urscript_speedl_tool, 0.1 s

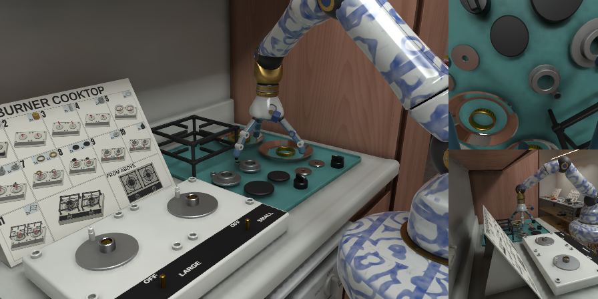R 103 407 1049, -3 100 -2, -93 -2 36, 142, tips 0 -100 134, 87 50 135, -87 50 135. Base. Camera 472, -1 36 93, 100 2 0

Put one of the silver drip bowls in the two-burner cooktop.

speedl(in_tool([-0.230, -0.062, 0.027, 0.08, -0.08, -0.12]), a=5)
rq_move(0)
set_thumb([0.000, 0.000, 0.000])
set_index([0.000, 0.000, 0.000])
set_middle([0.000, 0.000, 0.000])
set_base([0.000, 0.000, 0.00])
